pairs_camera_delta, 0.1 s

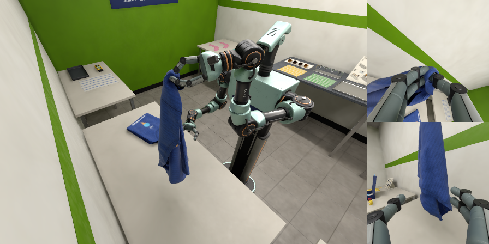R 18 93 1027, -19 58 -79, -98 -12 15, 90, tips 0 -54 146, 12 53 147, -12 53 147. L -27 -145 530, -96 26 9, -26 -96 -5, 0, tips 0 7 146, 12 -6 148, -12 -6 148. Base. Camera 1895, 0 -75 -67

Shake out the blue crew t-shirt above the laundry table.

R: position x=+0 y=-2 z=-1 rotation rx=-0.7 ry=+0.3 rz=+0.4 grip=+1 thumb thumb_x=+0 thumb_y=-1 thumb_z=+0 index index_x=+0 index_y=+1 index_z=+0 middle middle_x=+0 middle_y=+0 middle_z=+0 | L: position x=-2 y=+2 z=+5 rotation rx=+5.6 ry=-0.1 rz=-3.7 thumb thumb_x=+0 thumb_y=-33 thumb_z=-21 index index_x=+0 index_y=+25 index_z=-15 middle middle_x=+0 middle_y=+26 middle_z=-15 | base forward=+0 left=+0 turn_left=+0.0
